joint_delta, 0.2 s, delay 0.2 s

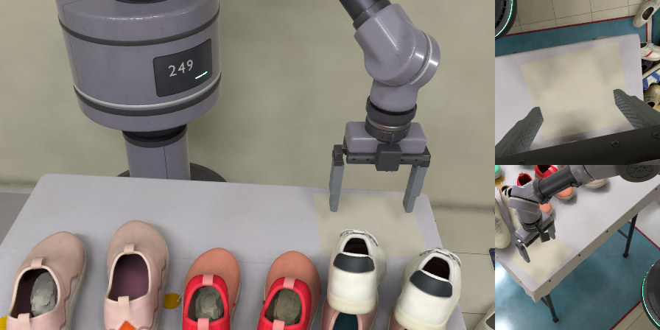R joints -2 72 54 -17 64 26, 644 19 701, -1 0 -100, 66 75 0, 110. Torso joints 45. Camera 1000 -561 1287, -59 52 -62, 65 76 1

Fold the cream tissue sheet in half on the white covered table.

R498505502503486506500
